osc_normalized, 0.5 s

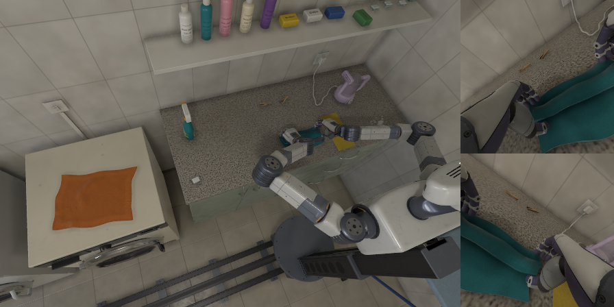R 576 -103 35, 12 10 -99, 99 -1 12, 47, tips 15 15 124, 21 78 126, 4 78 125, -12 78 122, -27 80 110. L 578 89 35, 12 -11 -99, -99 1 -12, 47, tips 15 -15 125, 21 -78 125, 4 -78 125, -13 -78 122, -28 -80 109. Base. Camera 123 729 1196, 37 -23 -90, -34 -94 10

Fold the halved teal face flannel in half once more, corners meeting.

[-0.122, 0.000, 0.018, 0.003, 0.076, 0.000, 0.01, 0.000, 0.000, 0.000, 0.000, 0.000, 0.000, 0.000, 0.000, 0.000, 0.000, 0.000, 0.000, 0.000, 0.000, 0.000, -0.122, -0.001, 0.015, 0.002, 0.074, 0.000, 0.01, 0.000, 0.000, 0.000, 0.000, 0.000, 0.000, 0.000, 0.000, 0.000, 0.000, 0.000, 0.000, 0.000, 0.000, 0.000, 0.000, 0.000, 0.000]
